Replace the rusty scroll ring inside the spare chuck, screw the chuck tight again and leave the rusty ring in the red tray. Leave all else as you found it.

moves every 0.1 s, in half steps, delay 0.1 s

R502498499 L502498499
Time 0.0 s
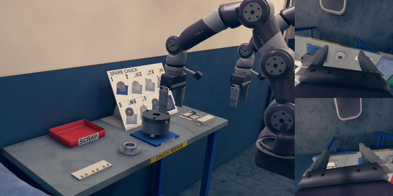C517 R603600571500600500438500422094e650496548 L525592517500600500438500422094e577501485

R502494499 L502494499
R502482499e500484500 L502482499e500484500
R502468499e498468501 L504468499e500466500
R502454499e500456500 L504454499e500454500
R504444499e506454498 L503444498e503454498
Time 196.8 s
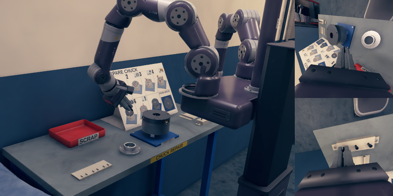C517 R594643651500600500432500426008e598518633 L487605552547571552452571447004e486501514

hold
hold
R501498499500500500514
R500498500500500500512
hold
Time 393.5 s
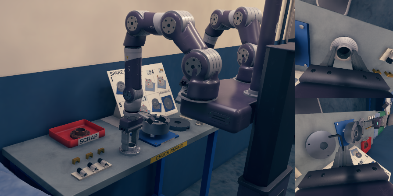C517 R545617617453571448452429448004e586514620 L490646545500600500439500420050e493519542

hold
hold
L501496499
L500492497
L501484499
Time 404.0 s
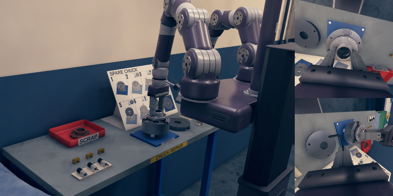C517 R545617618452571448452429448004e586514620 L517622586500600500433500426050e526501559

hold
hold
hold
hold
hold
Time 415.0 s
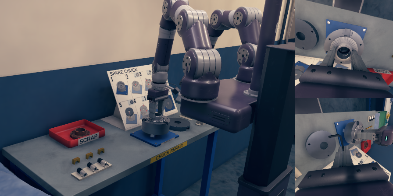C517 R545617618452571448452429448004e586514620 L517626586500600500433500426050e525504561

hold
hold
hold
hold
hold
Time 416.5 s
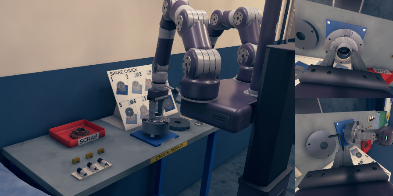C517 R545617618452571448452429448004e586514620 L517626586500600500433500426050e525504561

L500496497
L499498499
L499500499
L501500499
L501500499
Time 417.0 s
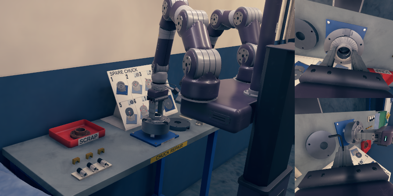C517 R545617618452571448452429448004e586514620 L517627586500600500433500426050e525505561

L500500497
L500500497
L500500497
hold
hold
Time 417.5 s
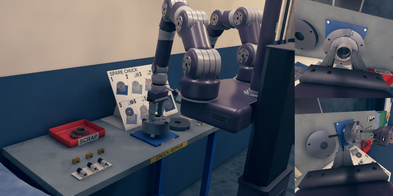C517 R545617618452571448452429448004e586514620 L517628586500600500433500426050e525506562

hold
L500498497
L500500497
L500502497
L500500497
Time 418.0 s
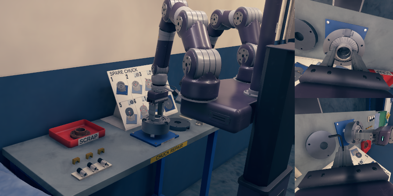C517 R545617618452571448452429448004e586514620 L517629586500600500433500426050e525506562

L501500499
L501500499
L501502499
L499502499
L499502499
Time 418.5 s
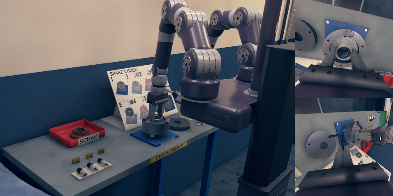C517 R545617618452571448452429448004e586514620 L517630586500600500433500426050e525508562

L501500499
hold
hold
hold
hold
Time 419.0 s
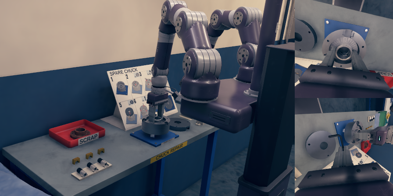C517 R545617618452571448452429448004e586515620 L517631586500600500433500426050e525508563

hold
hold
hold
hold
hold
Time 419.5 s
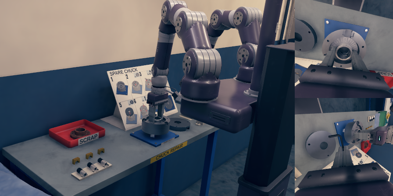C517 R545617618452571448452429448004e586515620 L517631586500600500433500426050e525508563

hold
hold
hold
hold
hold
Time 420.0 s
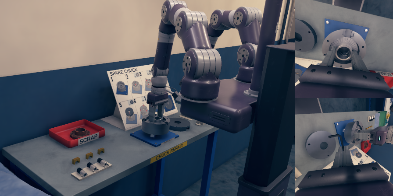C517 R545617618452571448452429448004e586515620 L517631586500600500433500426050e525508563

hold
hold
hold
hold
hold
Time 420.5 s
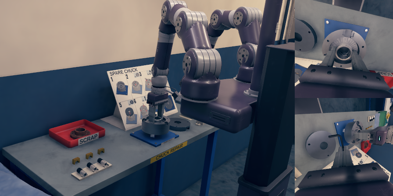C517 R545617618452571448452429448004e586514620 L517631586500600500433500426050e525508563

hold
hold
hold
hold
hold
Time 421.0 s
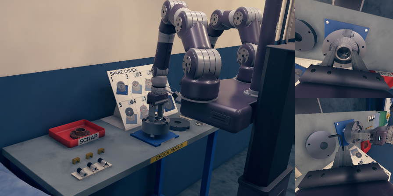C517 R545617618452571448452429448004e586514620 L517631586500600500433500426050e525508563

hold
hold
hold
hold
hold
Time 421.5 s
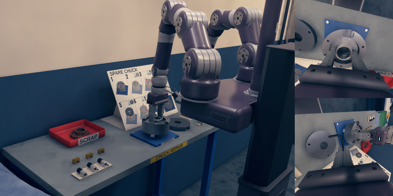C517 R545617618452571448452429448004e586514620 L517631586500600500433500426050e525508563

hold
hold
L499500499
hold
hold
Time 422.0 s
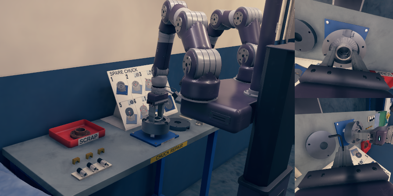C517 R545617618452571448452429448004e586514620 L517631586500600500433500426050e525508563

hold
hold
hold
hold
hold
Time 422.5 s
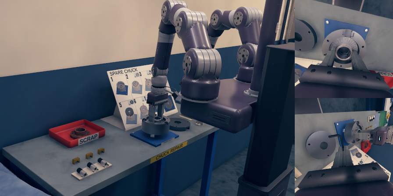C517 R545617618452571448452429448004e586515620 L517631586500600500433500426050e525508563

hold
hold
hold
hold
hold
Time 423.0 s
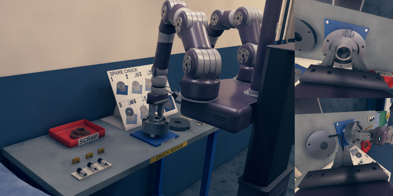C517 R545617618452571448452429448004e586515620 L517631586500600500433500426050e525508563

hold
hold
hold
hold
hold
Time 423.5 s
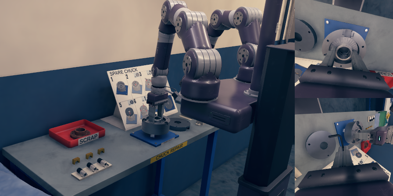C517 R545617618452571448452429448004e586515620 L517631586500600500433500426050e525508563

hold
hold
hold
hold
hold
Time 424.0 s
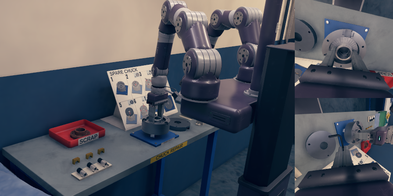C517 R545617618452571448452429448004e586514620 L517631586500600500433500426050e525508563

hold
hold
hold
hold
hold
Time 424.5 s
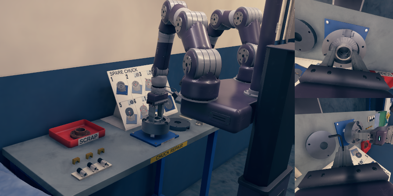C517 R545617618452571448452429448004e586515620 L517631586500600500433500426050e525508563

hold
L501498499
L500498497500500500514
L500498497500500500507
hold
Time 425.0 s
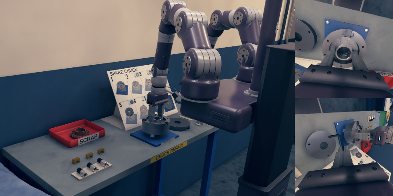C517 R545617618452571448452429448004e586514620 L517631586500600500433500426064e525508563

hold
hold
hold
hold
hold
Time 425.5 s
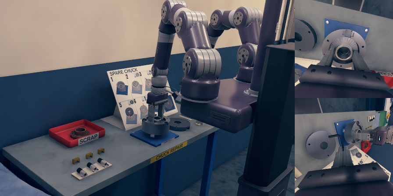C517 R545617618452571448452429448004e586514620 L517631586500600500433500426057e525508563

L500494497
L500486497
L500474494500502500500
L497466491500504500503
L491464484500510500500
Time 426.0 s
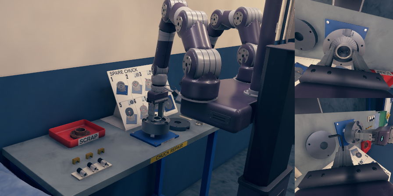C517 R545617618452571448452429448004e586514620 L517628586500600500433500426057e525506561

L484470477500518500491
L480480467500524500500
L476486460500530500496
L473490454500532500500
L472492450500534500500
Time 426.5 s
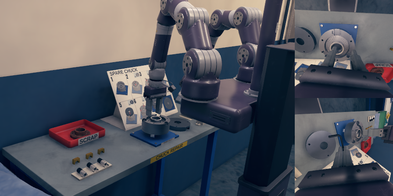C517 R545617618452571448452429448004e586515620 L513622580500600500421500439046e522499556

L469494447500534500500
L465496442499536501500
L462496440499536501500
L462498437499534501500
L461500438500534500500
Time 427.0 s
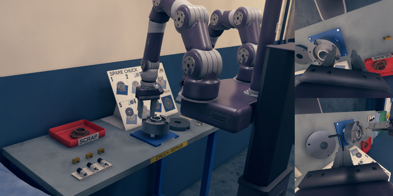C517 R545617618452571448452429448004e586515620 L504620567500600500406500467046e515496548

L461500438500534500500
L461498438499534501500
L462498437499534501500
L465498437499536501500
L464500438499536501500
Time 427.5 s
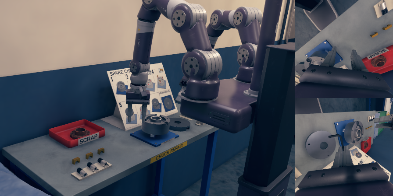C517 R545617618452571448452429448004e586515620 L494620551500600500400500497046e505495539

L461504438499534501500
L458510438500534500500
L458520438500534500500
L456530437499534501500
L458538435499534501500
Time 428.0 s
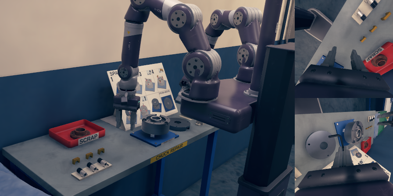C517 R545617617452571448452429448004e586514620 L484623535501600500404501529046e495497528

L459544434499532501500
L458546435501532501500
L458546435501532501500
L461542441500530500500
L463538449499526501500
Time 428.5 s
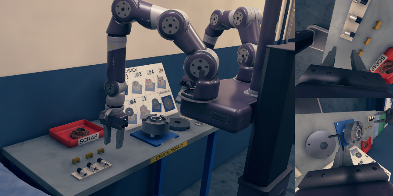C517 R545617617452571448452429448004e586514620 L474635519500600500417500556046e481508516

L471532464500518503500
L481524480500510503500
L489514491
L494506497
L499500499500500500500
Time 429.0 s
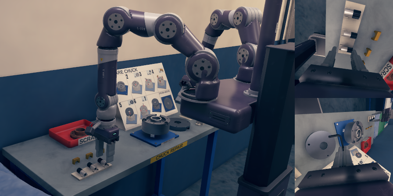C517 R545617617453571448452430448004e586514620 L468643510500600500426500567046e476516509

hold
hold
hold
hold
hold
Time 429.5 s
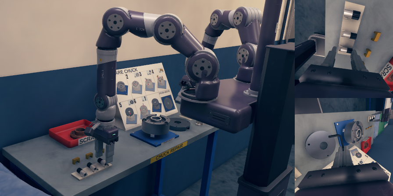C517 R545617617453571448452429448004e586514620 L467643510500600500426500567046e476516509

hold
hold
L503498500
hold
hold
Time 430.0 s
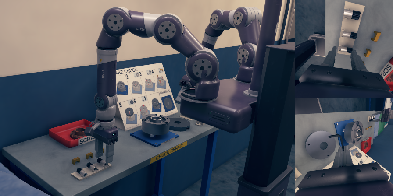C517 R545617617453571448452429448004e586514620 L467643510500600500426500567046e476516509

hold
hold
hold
hold
hold
